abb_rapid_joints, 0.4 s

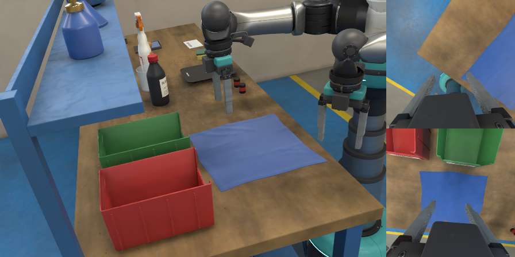R joints 90 61 -69 92 91 -111 75, 414 -311 173, 0 0 -100, -68 -74 0, 70. L joints 97 18 -89 93 -84 92 -106, 399 -15 116, 1 -1 -100, -3 -100 1, 74. Torso joints 256. Camera 1175 119 622, -70 -50 -51, -52 85 -12
T_ROB_R: MoveAbsJ [89.7,60.5,-69.2,92.2,90.9,-110.6,74.5], vmax, fine, tool0;
T_ROB_R: g_MoveTo 70.2;
T_ROB_L: MoveAbsJ [96.5,17.5,-89.4,93.3,-84.1,91.7,-105.8], vmax, fine, tool0;
T_ROB_L: g_MoveTo 73.8;
Set_torso [255.5];

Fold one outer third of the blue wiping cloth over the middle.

T_ROB_R: MoveAbsJ [90.0,53.7,-73.5,86.1,88.7,-106.4,74.9], vmax, fine, tool0;
T_ROB_R: g_MoveTo 37.7;
T_ROB_L: MoveAbsJ [94.8,14.8,-90.2,94.6,-87.0,89.3,-111.3], vmax, fine, tool0;
T_ROB_L: g_MoveTo 38.4;
Set_torso [253.0];
